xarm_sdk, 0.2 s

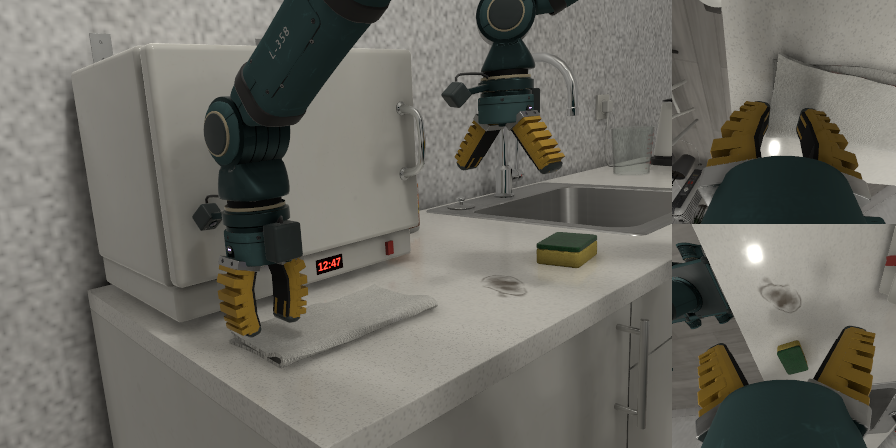R 600 -24 157, 1 0 -100, 100 -3 1, 87. L 662 329 42, 0 0 -100, 1 -100 1, 33. Camera 170 618 244, 77 -61 -19, -63 -77 -7
right.set_servo_cartesian([599.9, -23.5, 157.5, 179.6, 0.0, 88.4])
right.set_gripper_position(850)
left.set_servo_cartesian([662.2, 329.0, 41.7, 179.7, -0.1, 0.8])
left.set_gripper_position(317)

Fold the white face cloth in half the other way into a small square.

right.set_servo_cartesian([600.0, -23.3, 157.4, 179.6, 0.0, 88.4])
left.set_servo_cartesian([663.2, 328.7, 35.7, 179.7, -0.1, 0.7])
left.set_gripper_position(302)
